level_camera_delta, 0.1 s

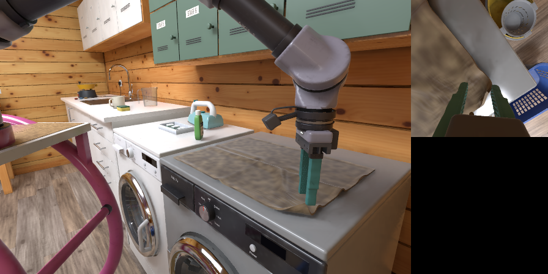R 200 239 419, 0 100 0, -9 0 -100, 34. Camera 284, -1 26 97, 100 3 0

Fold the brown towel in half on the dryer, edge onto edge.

R496483497500481500500
